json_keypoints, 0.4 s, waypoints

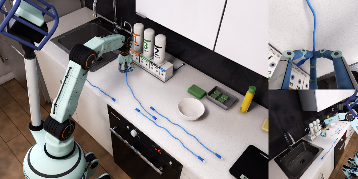R 497 187 969, 5 1 -100, -53 85 -1, 2, tips 0 -10 134, 7 5 134, -8 4 134. Base. Camera -201 -886 2080, 41 58 -71, 81 -58 0
{"arm": {"points": [491.1, 185.5, 1088.4, 502.3, 178.0, 968.7, 490.8, 196.6, 968.4], "thumb": [0.0, -9.6, 133.8], "index": [7.0, 4.8, 134.0], "middle": [-7.7, 4.1, 133.5]}, "base": [0.0, 0.0, 0.000]}

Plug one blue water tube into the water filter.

{"arm": {"points": [520.0, 190.9, 1084.3, 530.6, 183.1, 964.7, 523.9, 201.9, 964.5], "thumb": [0.0, 1.7, 125.5], "index": [-7.3, -4.2, 121.5], "middle": [6.1, -3.9, 121.5]}, "base": [-0.2, 0.0, 0.001]}
